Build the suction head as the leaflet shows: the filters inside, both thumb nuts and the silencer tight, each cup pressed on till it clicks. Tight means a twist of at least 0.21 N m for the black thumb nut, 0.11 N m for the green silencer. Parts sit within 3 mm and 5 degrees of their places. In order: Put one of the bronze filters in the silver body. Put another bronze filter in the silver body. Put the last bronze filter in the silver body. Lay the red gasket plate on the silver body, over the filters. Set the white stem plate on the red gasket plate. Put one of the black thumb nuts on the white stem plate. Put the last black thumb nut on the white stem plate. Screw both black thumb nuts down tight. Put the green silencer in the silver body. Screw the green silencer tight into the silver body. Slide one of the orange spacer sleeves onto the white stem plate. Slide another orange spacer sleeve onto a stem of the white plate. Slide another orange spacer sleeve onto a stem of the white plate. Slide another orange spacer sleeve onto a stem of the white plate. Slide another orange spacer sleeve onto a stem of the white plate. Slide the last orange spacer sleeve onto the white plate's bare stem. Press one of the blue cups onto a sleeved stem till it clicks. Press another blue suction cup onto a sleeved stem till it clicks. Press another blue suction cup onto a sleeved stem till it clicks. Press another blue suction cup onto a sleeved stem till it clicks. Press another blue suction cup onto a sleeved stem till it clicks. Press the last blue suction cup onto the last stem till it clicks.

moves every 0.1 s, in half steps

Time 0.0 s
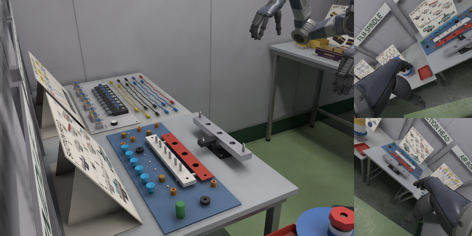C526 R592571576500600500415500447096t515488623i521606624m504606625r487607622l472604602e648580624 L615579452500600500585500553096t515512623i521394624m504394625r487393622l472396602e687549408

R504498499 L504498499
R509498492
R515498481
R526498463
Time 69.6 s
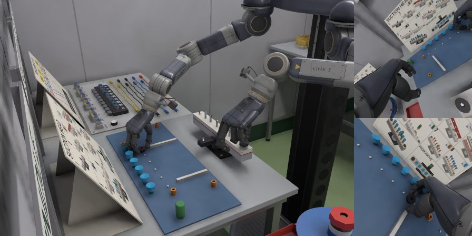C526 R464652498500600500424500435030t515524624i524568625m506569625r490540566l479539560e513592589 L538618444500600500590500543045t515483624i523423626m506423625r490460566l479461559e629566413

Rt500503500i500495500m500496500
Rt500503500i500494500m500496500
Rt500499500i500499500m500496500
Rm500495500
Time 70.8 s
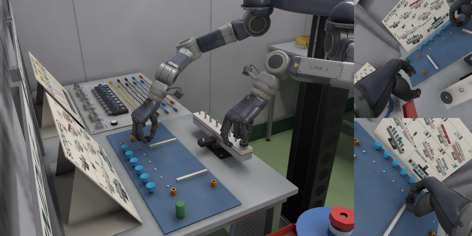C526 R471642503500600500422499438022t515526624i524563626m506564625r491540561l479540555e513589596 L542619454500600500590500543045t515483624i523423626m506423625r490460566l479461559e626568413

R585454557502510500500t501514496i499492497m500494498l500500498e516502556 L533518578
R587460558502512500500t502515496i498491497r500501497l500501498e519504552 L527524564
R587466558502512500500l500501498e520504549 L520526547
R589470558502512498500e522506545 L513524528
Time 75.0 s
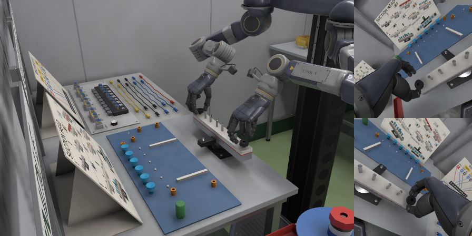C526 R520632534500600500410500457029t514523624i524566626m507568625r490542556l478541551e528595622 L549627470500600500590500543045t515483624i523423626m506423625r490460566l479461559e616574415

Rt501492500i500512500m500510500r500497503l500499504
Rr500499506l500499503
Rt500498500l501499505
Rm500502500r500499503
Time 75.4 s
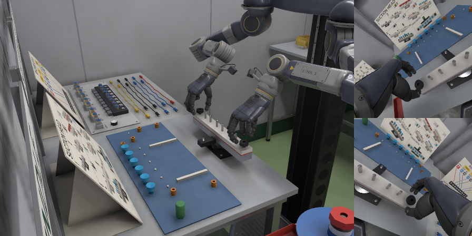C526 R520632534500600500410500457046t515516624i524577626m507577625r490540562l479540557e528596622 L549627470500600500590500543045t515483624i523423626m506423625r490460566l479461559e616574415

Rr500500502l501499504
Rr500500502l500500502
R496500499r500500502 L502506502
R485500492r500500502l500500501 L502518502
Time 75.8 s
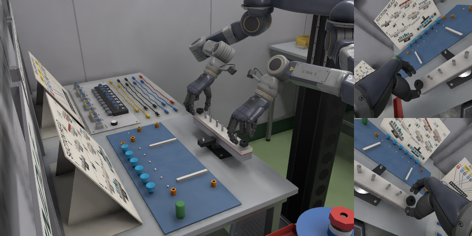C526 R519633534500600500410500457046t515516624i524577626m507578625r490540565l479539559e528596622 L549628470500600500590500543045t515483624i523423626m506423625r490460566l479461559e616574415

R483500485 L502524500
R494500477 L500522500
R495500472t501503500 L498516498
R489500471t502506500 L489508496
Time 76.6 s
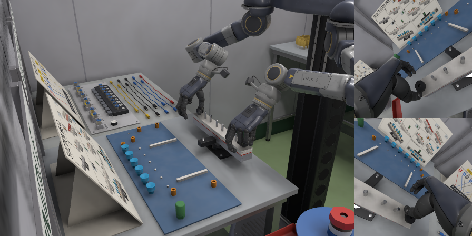C526 R511633527500600500410500457044t519519624i524577626m507578625r490540566l479539560e523595615 L547633465501600500591499542051t515490624i523423626m506423625r490460566l479461559e619575415

R480500528t496502500 L480498479t499491500
R490500534t495499500 L472498492t501491500
R502502534t493496501 L470498505t502492500
R514502532t494493501 L475498518t503495500
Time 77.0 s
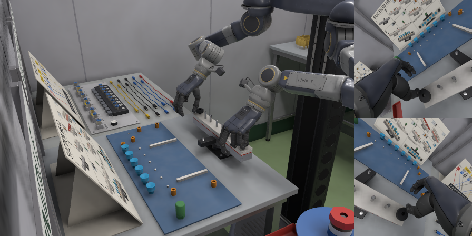C526 R509633533500600500409500458038t515524624i524577626m507578625r490540566l479539560e527594622 L541633463500600500591500542042t513480624i523423626m506423625r490460566l479461559e617575415

R526502524t495491501 L482498527t504497500e459502507
R535500512t498490501 L493498532t503501500
R536500498t500490501 L505500532t502503500
R530500485t502494500e486504478 L515500526t500505500
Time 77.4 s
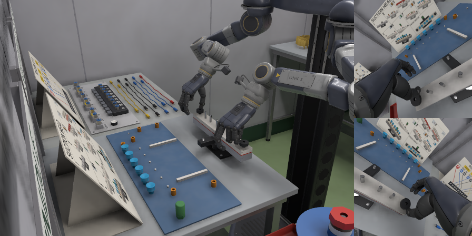C526 R515633535500600500410500457049t510513625i524577626m507578625r490540566l479539560e529595624 L539632470500600500591500543040t517478624i523423626m506423625r490460566l479461559e609576416

R522500476t504497500 L523500516t499506500
R513500471t505500500 L530500507t498506500
R503498469t505503500 L532500497t497506500
R491498473t504505500 L530500485t495507501
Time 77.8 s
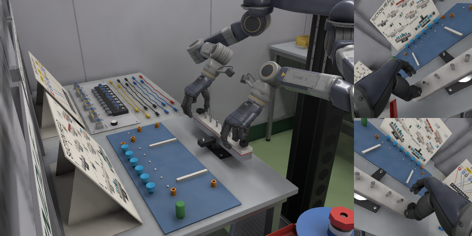C526 R516633529500600500410500457053t515509625i524577626m507578625r490540566l479539560e525597617 L545632471500600500590500543045t519483624i523423626m506423625r490460566l479461559e611577416

R481498481t502506500 L524500474
R474500490t501507500 L512500465t493502500e541482489
R472500503t499507500 L500500465e529480493
R472500517t497507499 L489500469t495496499
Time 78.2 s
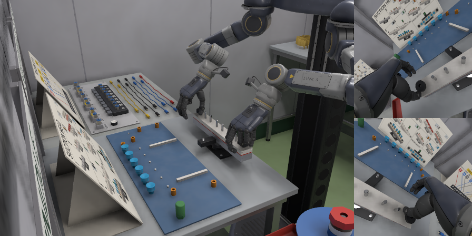C526 R511633527500600500410500457046t520517625i524577626m507578625r490540566l479539560e524596615 L547633465500600500590500543050t512488624i523423626m506423625r490460566l479461559e619574414

R478500528t495505499 L479500481t498495500
R490500536t494501499 L475498494t501496500
R502500536t493498500 L475498506t503497500
R516500534t493494501e517492530 L477498518
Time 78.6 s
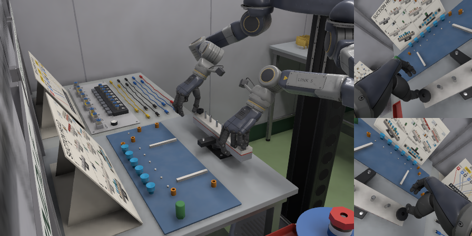C526 R509633533500600500409500458038t515524623i524577626m507578625r490540566l479539560e528595622 L541633463500600500590500543045t511483624i523423626m506423625r490460566l479461559e617574414

R526502524t495492501 L482498527t505499500
R533502513t498490501 L492500534t507501501
R535500500t501490501 L504500536t507504501
R532500486t503492501 L517500532t506506501e477504508
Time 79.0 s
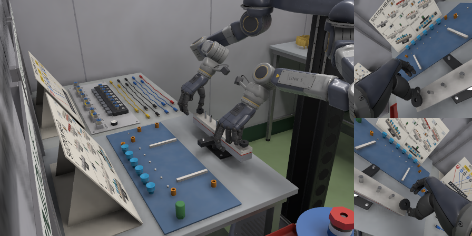C526 R514633535500600500410500457047t509516624i524577626m507578625r490540566l479539560e530595624 L539633470500600500591500542041t517479624i523423626m506423625r490460566l479461559e610576416

R526500475t505494501 L526500522t504507501
R519500468t506497501 L530500509t501505500
R505500467t508501501 L532502495t499503500
R491498471t507504500 L528502485t497500500
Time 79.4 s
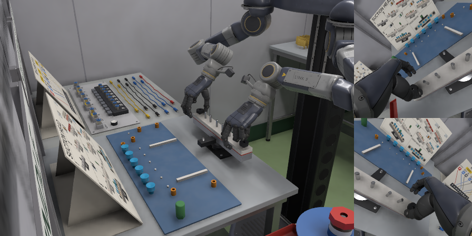C526 R516633529500600500410500457053t515509625i524577626m507578625r490540566l479539560e526598617 L545633471500600500590500543047t520486625i523423626m506423625r490460566l479461559e611577416

R481500481t504506500 L520500476t496498500
R474500492t501507499 L511500470t494498500
R474498504t499505500 L501500467t493495499e529482493
R474498516t497505499 L489498469t493493499e515482495
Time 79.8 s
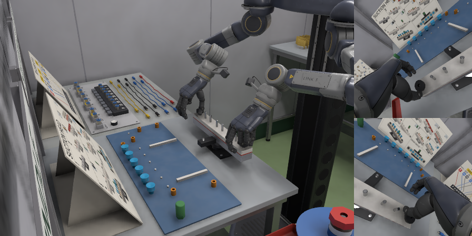C526 R511633527500600500410500457046t521517624i524577626m507578625r490540566l479539560e525597615 L547633465501600500590499543051t515489625i523423626m506423625r490460566l479461559e619574414

R480500526t494502500 L478498477t495491499e502490498
R490502534t493501500 L470498491t499492499e486498500
R502502536t491498500e516490536 L471498507t502499500e472502503
R516502534t492495500 L477498518t503501500e464506506
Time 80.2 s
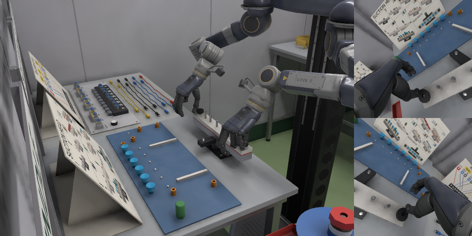C526 R508633533500600500409500458039t515524624i524577626m507578625r490540566l479539560e528595622 L540633463500600500590500543043t511481624i523423626m506423625r490460566l479461559e616573414

R527502526t494492500 L484498525t503503501e463508508
R535500512t497490501 L493498534t505503501e463512510
R534500498t500491501 L504500536t506505501e469512509
R530500487t502495501 L516502532t506507501e479510508
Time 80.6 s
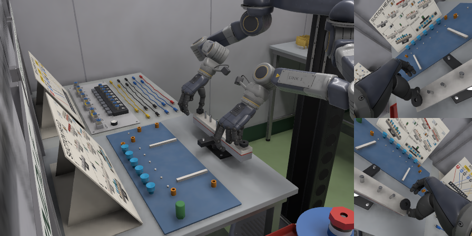C526 R514633535500600500410500457049t509514624i524577626m507578625r490540566l479539560e530596624 L539633470500600500591500542040t516479624i523423626m506423625r490460566l479461559e609575416

R525500478t505497500 L526502522t504509501e494508503
R515500471t505500500 L532502509t501508501e510504498
R503498467t506502500 L532500495t498501500
R489498471t504504500 L528500485t496499500
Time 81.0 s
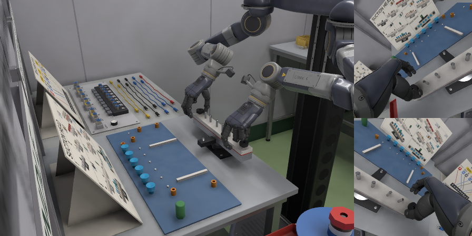C526 R516633528500600500410500457052t515510624i524577626m507578625r490540566l479539560e526598617 L545633471500600500590500543048t519486625i523423626m506423625r490460566l479461559e611576416

R479500481t503506500 L520500476t496498499
R474500492t501506500 L511500470t494497499
R472498505t499507500 L501500467t494495499
R472500517t497505500 L487498470t494493499
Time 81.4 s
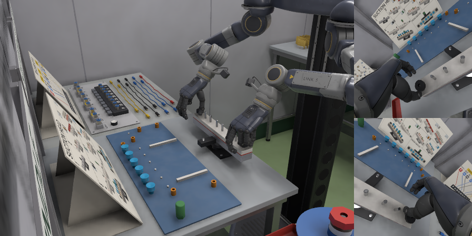C526 R511633527500600500410500457046t521516625i524577626m507578625r490540566l479539560e525598615 L547633465501600500590499543050t514489624i523423626m506423625r490460566l479461559e619574414

R478500528t495504500 L478498479t497492499e500488498
R488502537t493501500 L472498492t500493500e484494501
R502502538t492498500 L473498507t502499500e472498503
R516502534t493494500 L475498518t503501501
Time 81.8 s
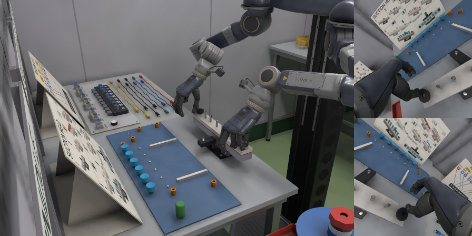C526 R509633533500600500409500458038t515524624i524577626m507578625r490540566l479539560e528596622 L541633463501600500590500543043t511481624i523423626m506423625r490460566l479461559e616573414

R526500524t495492500 L484498527t503503501
R534500510t498491500 L493498534t505503501
R536500498t501491500 L504500534t506505501
R530500487t503494501e486504480 L516502532t506507501
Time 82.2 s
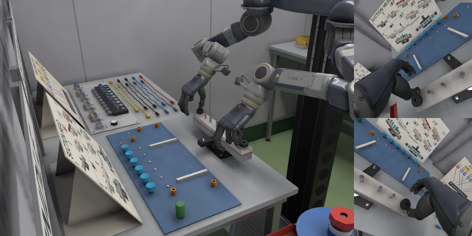C526 R514633535500600500410500457047t509515624i524577626m507578625r490540566l479539560e531597624 L539633469500600500591500543040t516479624i523423626m506423625r490460566l479461559e609575416

R530500487t505496501 L526502522t504508500
R530498497t507498501 L532502511t501508500
R523496504t505502500 L532500497t498502500
Rt502503500 L528500485t496501500e533490490
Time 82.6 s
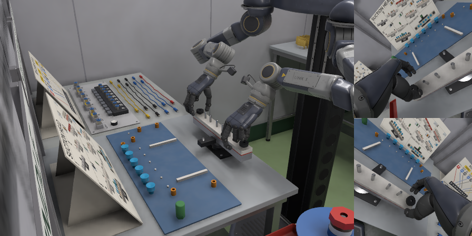C526 R519633534500600500410500457050t515513624i524577626m507578625r490540566l479539560e530598622 L545633471500600500590500543048t519487625i523423626m506423625r490460566l479461559e611576416

Rt500504500 L526498487t496499500e529488493
R502500502 L526498498t494498500e520496497
L519498503t495497500e508498499
L511498504t499498500
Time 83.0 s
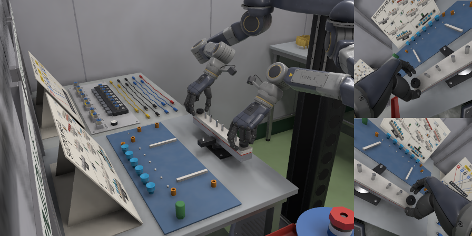C526 R519633534500600500410500457047t515516625i524577626m507578625r490540566l479539560e530598622 L549633470500600500590500543046t514485625i523423626m506423625r490460566l479461559e616575415

Lt501499500
hold
hold
R491500495 L491500495
R482500491 L482500491
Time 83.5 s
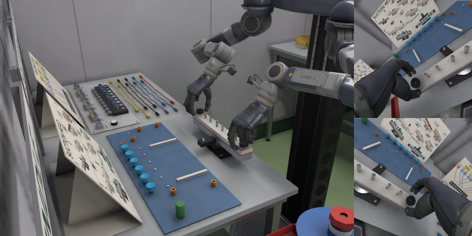C526 R518633534500600500410500457047t515516625i524577626m507578625r490540566l479539560e530598622 L549633470500600500590500543046t515484625i523423626m506423625r490460566l479461559e615575415

R489500482 L487500482
R496500474 L495500472
R493498471t501504500 L493500469t500495500
R483500472t502506500 L485500470t499492499
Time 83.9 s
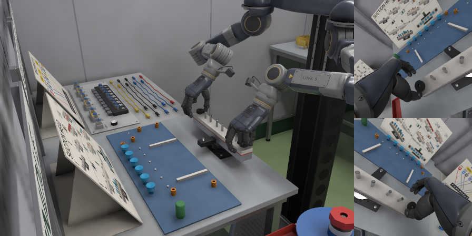C526 R517633529500600500410500457052t514511625i524577626m507578625r490540566l479539560e527599616 L547633465501600500591499542052t515490625i523423626m506423625r490460566l479461559e619573414

R475500484t502508499 L475500482t499491499
R469500497t501509499 L469500497t501490499e480496499
R469498511t499509499 L470498513t503492499e464498504
R474498525 L476498524t504493500
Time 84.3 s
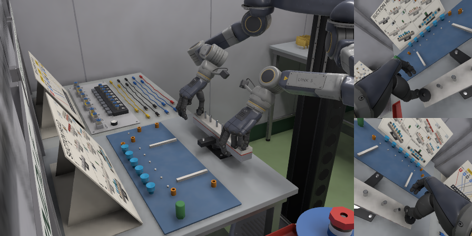C526 R511633527500600500410500457043t518519624i524577626m507578625r490540566l479539560e526598616 L541633463501600500591500542043t512481624i523423626m506423625r490460566l479461559e615572414

R485500533t496502500e514486534 L487498533t505497500
R498500537t495499500 L498498535t503501501
R511500531t497496501 L511500531t503504501
R522500525t498494501 L520500523t500505501
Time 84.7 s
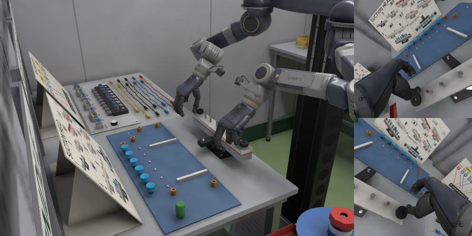C526 R509633534500600500410500457040t514523624i524577626m507578625r490540566l479539560e530596623 L539633470500600500590500543039t517478624i523423626m506423625r490460566l479461559e609575416

R529500513t499494501 L527500514t498506501
R533500503t501493501 L529500503t497506500
R529498489t502495500 L531500491
R527498479t503496500 L529500479t496506500e537486490
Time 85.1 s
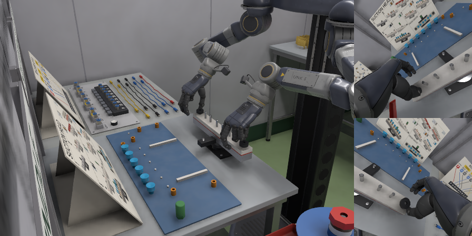C526 R514634535500600500410500457046t511517624i524577626m507578625r490540566l479539560e531598624 L545633472500600500590500543044t519482624i523423626m506423625r490460566l479461559e611576416

R519498470t505497500 L519500468t494505500e539482489
R508498466t506500500 L508500462e537484492
R494500466t507502500 L494500464t494498499e527486493
R483500472t505505500 L483500470t496495499e510488498
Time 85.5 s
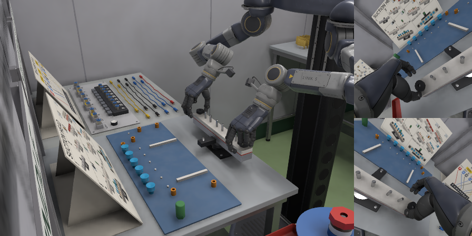C526 R517634529500600500410500457051t516512624i524577626m507578625r490540566l479539560e527600616 L547633465500600500590500543051t513489624i523423626m506423625r490460566l479461559e619573414

R475500486t502505500 L475500486t499495500
R471498499t500505500 L473498498t500495500
R474498513t498503500 L476498512t502497500
R478500524t496502500 L477498522t505496500
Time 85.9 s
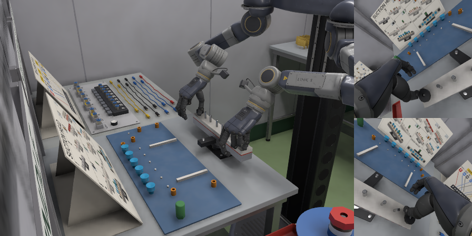C526 R511633527500600500410500457045t520518624i524577626m507578625r490540566l479539560e526599616 L541633463500600500590500543045t509484624i523423626m506423625r490460566l479461559e615572414

R487500531t494499500e512488533 L487498533t507499501
R496502537t492497500 L496500537t508501501
R510502537t491494500 L510500537t508504501
R521502531t493492501 L522500533t506506501e485506505
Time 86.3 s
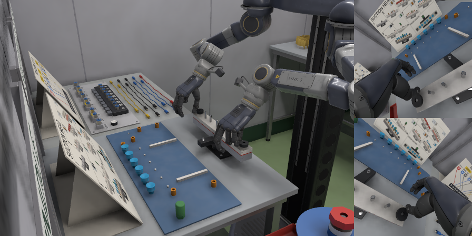C526 R509634533500600500409500458040t514523624i524577626m507578625r490540566l479539560e530597623 L539633469500600500591500543040t516478624i523423626m506423625r490460566l479461559e609575416

R531500517t497490501 L532500519t503507501e500500500
R533498505t500495500 L533500503t499504500
R529500491t503499500 L529500489t497501500
R523500480t504502500 L523502480t496500500
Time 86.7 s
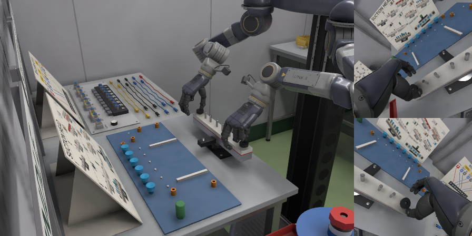C526 R515634535500600500410499457049t512514624i524577626m507578625r490540566l479539560e532598624 L545633471500600500590500543046t519485625i523423626m506423625r490460566l479461559e611575416

R516500473 L516500473t495499500
R508500466t505503500 L507500466t494498499
R496498466t506505500 L494500464t493496499
R483498472t505507500 L484500468t494493499e510482496
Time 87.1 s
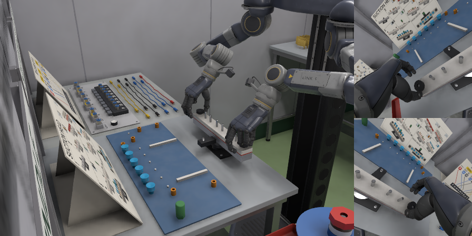C526 R517634529500600500410500457052t514511625i524577626m507578625r490540566l479539560e528601616 L547634466500600500590500543052t515490624i523423626m506423625r490460566l479461559e618573414

R473500484t503509500 L474500480t497491499
R469500499t501507499 L469500497t500493500
R474498513t499505499 L474498515t502499500
R480498524e506486525 L480496524t504501501
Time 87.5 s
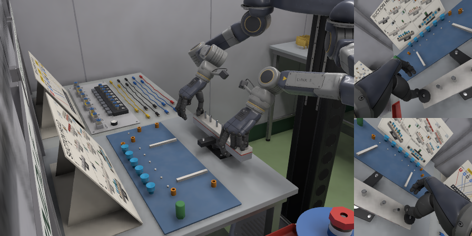C526 R511634527500600500410500457042t519521624i524577626m507578625r490540566l479539560e527600616 L541634463500600500590500543043t511481624i523423626m506423625r490460566l479461559e615572414

R487500531t496499500 L489498530t505503501
R496500535t495497501 L498500537t506504501
R510502533t494494501 L510500537t507506501
R521502529t494492501 L521500531t506509501
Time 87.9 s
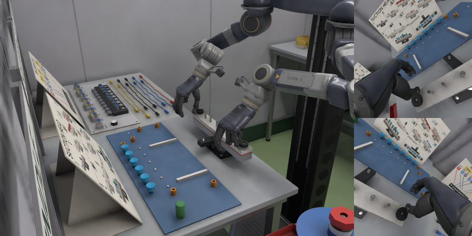C526 R509634533500600500409500458038t516524624i524577626m507578625r490540566l479539560e530598623 L539633469500600500591500542039t516478624i523423626m506423625r490460566l479461559e608574416

R531500517t496490501 L530500519t503510501
R535498504t499490501 L533500505t500507500e513498496
R531500491t500494500 L531500489t498500500e527490491
R525500480t502496500 L525502480t497497500e535488490
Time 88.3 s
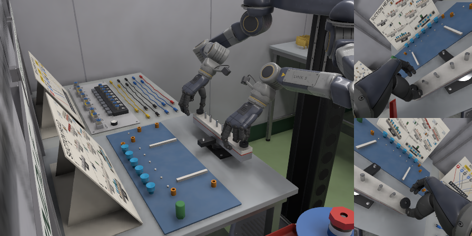C526 R515634535500600500410499457049t512514625i524577626m507578625r490540566l479539560e532599624 L545634471500600500590500543049t518487625i523423626m506423625r490460566l479461559e611574416

R516500473t502499500 L516500473
R507500468t503502500 L505500467t495496499
R495500470t503504500 L494500466
R484500474t503506500 L483500470t495492499
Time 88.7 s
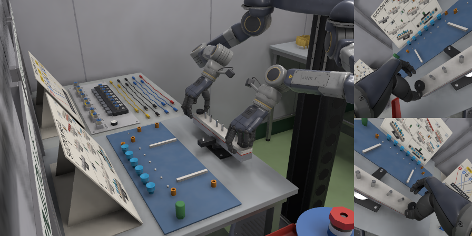C526 R517634529500600500410500457052t514510624i524577626m507578625r490540566l479539560e528602616 L547634465501600500590499543051t515489625i523423626m506423625r490460566l479461559e618572414

R473500486t502507500e486490490 L473498482t497491499
R469500499t501506500 L469498497t500491499
R474498513t499505500 L472500513
R480498524 L480498524t503499500
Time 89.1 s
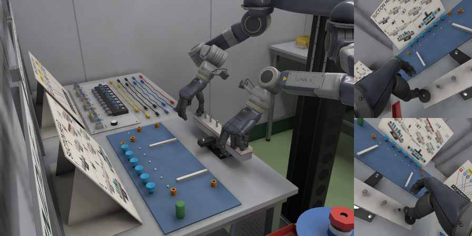C526 R511634527500600500410500457046t520517625i524577626m507578625r490540566l479539560e527600616 L541634463500600500590500543041t512480623i523423626m506423625r490460566l479461559e615572414

R487500533t495502499 L489498530t503501501e461504509
R496500537t494499499 L498498535t504504501
R508500535t492495500 L510500535t505506502
R521502531t494492501 L519500531t505508502
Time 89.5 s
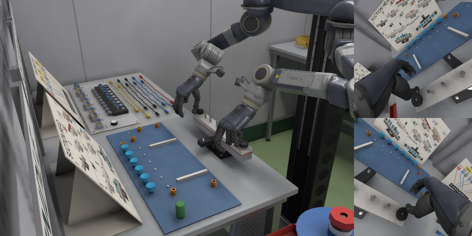C526 R509634533500600500409500458038t515524623i524577626m507578625r490540566l479539560e531599622 L539634469500600500591500543038t515477624i523423626m506423625r490460566l479461559e608573416

R532502519t496490501 L529500517t503509501
R535498504t499493500 L535500504t500509500
R531498489t501496500 L531500489t498502500
R525500482t503499500 L525502482t497500500
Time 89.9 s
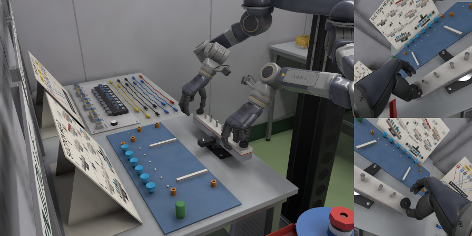C526 R515634535499600500410499457048t511514624i524577626m507578625r490540566l479539560e533600623 L545634471500600500590500543048t518486625i523423626m506423625r490460566l479461559e611574416

R525500492t504501500 L525500490t497498500e523488494
R525498502t506502501 L525498502t496497499
R515498508t503502500 Lt497497499
R507498505t501502500 L507498503t499499500
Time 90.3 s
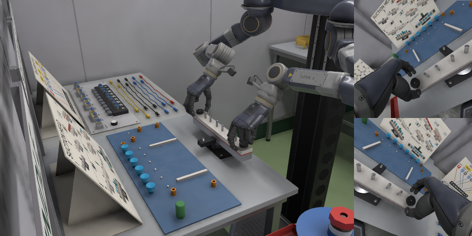C526 R519634534500600500410500457047t516515624i524577626m507578625r490540566l479539560e533602622 L549634470500600500590500543045t514484624i523423626m506423625r490460566l479461559e614573415

hold
Rt499500500 Lt501500500
R500500500 L500500500
R491500495e491492495 L493500497
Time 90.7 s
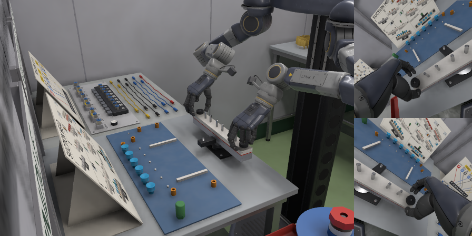C526 R519634534500600500410500457046t515516624i524577626m507578625r490540566l479539560e533602622 L549634470500600500590500543045t515484624i523423626m506423625r490460566l479461559e615573415

R484500490 L486500490
R489500482 L488500480
R495500472 L495500472
R493498471t501505500 L493500469t499496500
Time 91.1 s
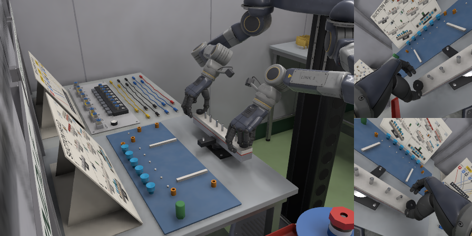C526 R517634531500600500410500457052t513511624i524577626m507578625r490540566l479539560e530601618 L547634467501600500591499542050t516488624i523423626m506423625r490460566l479461559e617572414

R484498474t502507500 L483500472t499494500
R473500484t502509500 L473500484t499492500
R469500497t501510500 L469500497
R470500513t499509499 L472498513t502492500e466502506
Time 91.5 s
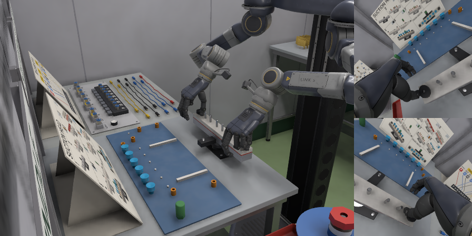C526 R512634526500600500410500457047t518516625i524577626m507578625r490540566l479539560e528601615 L543634462501600500590500543046t511484624i523423626m506423625r490460566l479461559e617571414

R474500525t497506499 L476498524t504495500e461504507
R485500533t496501500 L486496535t508495500e461508509
R498500537t495498500 L493496542t514494500e463512510
R510500535t496495500 L501496544t518494501e469516511
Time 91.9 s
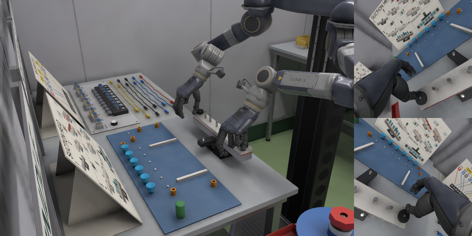C526 R509634531500600500410500457038t516525624i524577626m507578625r490540566l479539560e531600621 L540635465501600499591500543045t498483622i523423626m506423625r490460566l479461559e610572415

R517500532t497492501 L512494545t521495502e479514508
R526502522t498490501 L528500532t519505502e494508503
R534500507t500490501 L536502510t510508501e512500498
R533500488t501495500 L533500490t498506500
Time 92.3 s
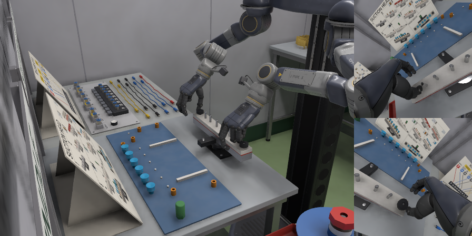C526 R513634536500600500410500457045t512517624i524577626m507578625r490540566l479539560e534600625 L544634472500600500591500542040t524479624i523423626m506423625r490460566l479461559e609573416

R526500475t503497500 L525500478t492505500
R517500471t503500500 L515500471t491503500
R507500468t505502501e476504464 L507500466t491502500
R495498468t506504501 L494500464t489498500
